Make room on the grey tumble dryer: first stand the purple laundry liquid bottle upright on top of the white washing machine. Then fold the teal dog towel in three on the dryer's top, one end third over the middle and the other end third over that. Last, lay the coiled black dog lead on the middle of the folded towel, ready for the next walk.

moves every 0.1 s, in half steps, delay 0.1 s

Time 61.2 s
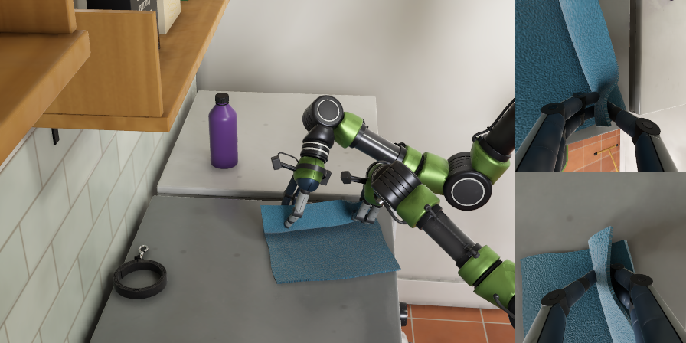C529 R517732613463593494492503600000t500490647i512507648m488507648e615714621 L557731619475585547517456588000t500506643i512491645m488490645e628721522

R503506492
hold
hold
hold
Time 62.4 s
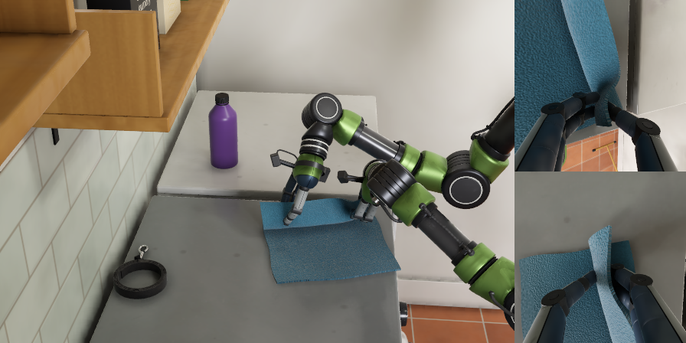C529 R516729618464592487490511599000t500490647i512507648m488507648e612712625 L556728624480586548516455588000t500506643i512491645m488490645e624719527

R494480544 L497482541502500496500
R495492539499498501500 L497490541
R497508527506502500500 L497504527
R501520504511504500500 L500516506
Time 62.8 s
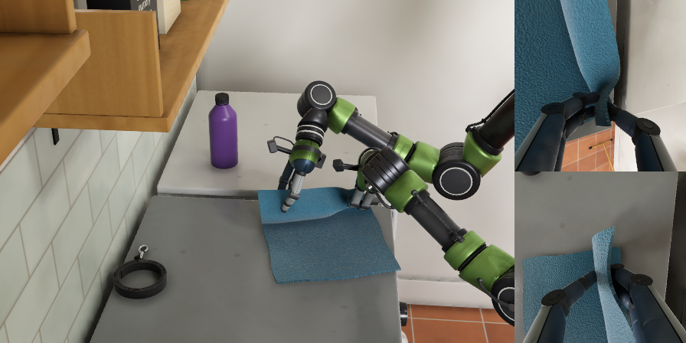C529 R515727625464592483488514598000t500490647i512507648m488507648e610710629 L555727631481586548515454588000t500507643i512491645m488490645e621717531

R504526483514506501500 L503524486
R507530472517506501500 L507528475
R507530469517506501500 L507528472
R505528473515506502500 L507526472
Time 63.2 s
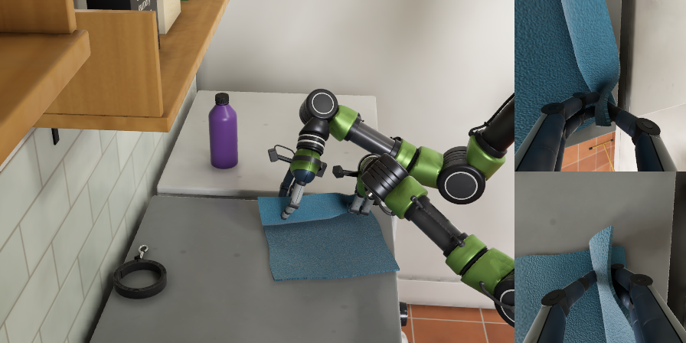C529 R515732622464593492492505600000t500490647i512507648m488507648e613712625 L555732628481586548515454588000t500506643i512491645m488490645e623718528

R504522478513506502500 L505520479
R503514486 L503512486
hold
hold
